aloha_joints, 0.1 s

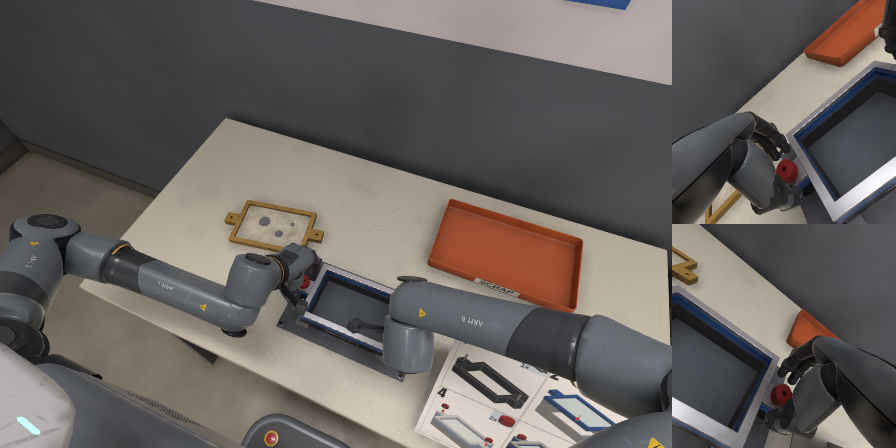R joints 97 69 -119 129 -144 54 -73, 442 -172 943, 0 0 -100, 100 -6 0, 45, tips 17 16 123, 26 77 125, 6 77 125, -13 40 66. L joints 42 55 -79 132 12 -79 89, 446 62 942, 0 0 -100, -100 7 0, 45, tips 17 -16 123, 26 -77 125, 6 -77 125, -13 -40 67. Torso joints 748. Base. Camera 156 -164 1699, 50 24 -83, 39 -92 -3
[0.732, 0.961, -1.384, 2.295, 0.208, -1.370, 1.559, 0.47, 0.017, -0.016, 0.123, 0.026, -0.077, 0.125, 0.006, -0.077, 0.125, -0.013, -0.040, 0.067, 1.693, 1.210, -2.084, 2.243, -2.509, 0.947, -1.266, 0.46, 0.017, 0.016, 0.123, 0.026, 0.077, 0.125, 0.006, 0.077, 0.125, -0.013, 0.040, 0.066, 0.748, 0.000, 0.000, 0.000]

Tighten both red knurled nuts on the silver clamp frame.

[0.734, 0.972, -1.386, 2.297, 0.211, -1.346, 1.539, 0.25, 0.017, -0.028, 0.123, 0.025, -0.065, 0.125, 0.006, -0.065, 0.125, -0.013, -0.040, 0.067, 1.687, 1.202, -2.076, 2.241, -2.500, 0.968, -1.247, 0.24, 0.017, 0.028, 0.123, 0.025, 0.065, 0.125, 0.006, 0.065, 0.125, -0.013, 0.040, 0.067, 0.748, 0.000, 0.000, 0.000]
